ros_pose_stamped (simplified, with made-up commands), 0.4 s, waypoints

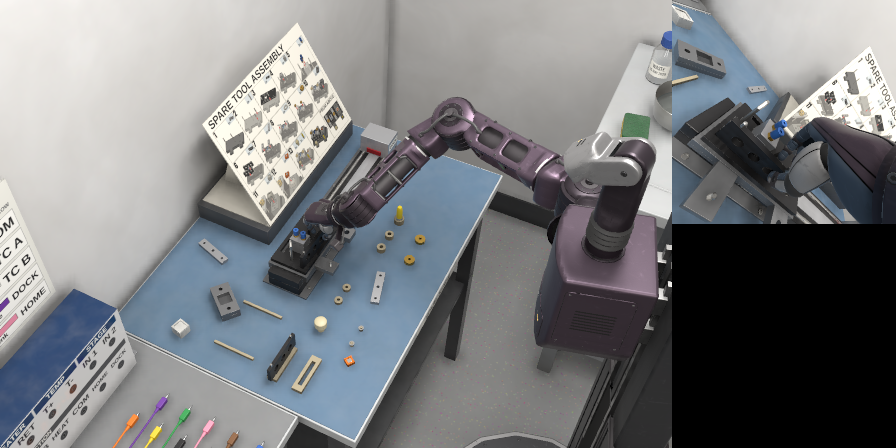R 595 -261 958, 3 -20 -98, 94 -31 9, 9, tips 13 24 104, 13 55 105, 5 37 62, -8 34 55, -18 33 48. Base. Camera 265 920 2391, 16 -64 -75, -98 -22 -2
pose: {position: {x: 0.5946, y: -0.2614, z: 0.9577}, orientation: {x: 0.809, y: 0.578, z: -0.047, w: 0.092}}
gripper: {position: 0.0091}
thumb: {thumb_x: 0.0130, thumb_y: 0.0241, thumb_z: 0.1042}
index: {index_x: 0.0131, index_y: 0.0547, index_z: 0.1052}
middle: {middle_x: 0.0054, middle_y: 0.0368, middle_z: 0.0619}
ring: {ring_x: -0.0085, ring_y: 0.0336, ring_z: 0.0551}
little: {little_x: -0.0180, little_y: 0.0334, little_z: 0.0481}
base: {forward: 0.0000, left: 0.0000, turn_left: 0.000}

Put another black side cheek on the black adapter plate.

pose: {position: {x: 0.5960, y: -0.2250, z: 0.9953}, orientation: {x: 0.807, y: 0.583, z: -0.050, w: 0.084}}
gripper: {position: 0.0094}
thumb: {thumb_x: 0.0130, thumb_y: 0.0235, thumb_z: 0.1041}
index: {index_x: 0.0132, index_y: 0.0552, index_z: 0.1049}
middle: {middle_x: 0.0054, middle_y: 0.0369, middle_z: 0.0623}
ring: {ring_x: -0.0085, ring_y: 0.0338, ring_z: 0.0553}
little: {little_x: -0.0180, little_y: 0.0334, little_z: 0.0488}
